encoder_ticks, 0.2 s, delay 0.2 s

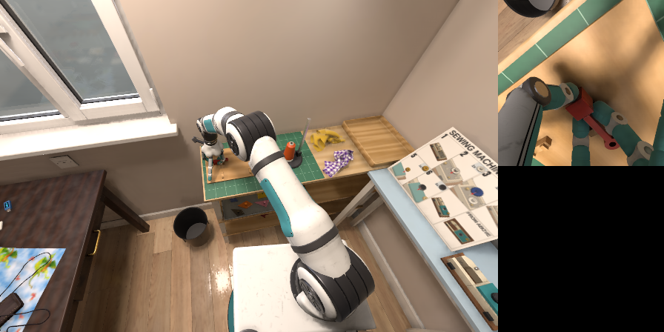R joints -27 62 67 0 51 110, 659 310 28, 1 0 -100, 13 -99 0, 21, tips 0 -18 147, 113 -37 129, 11 15 147, -11 15 147, -113 -37 129. Torso joints 703. Camera 17 183 838, 59 -5 -80, -7 -100 0
1737,2749,2808,2045,2629,3302,21,0,-18,147,113,-37,129,11,15,147,-11,15,147,-113,-37,129,703

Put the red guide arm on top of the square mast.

1738,2745,2810,2045,2631,3296,4,0,-1,136,104,-34,137,2,2,138,-2,3,138,-104,-34,137,703
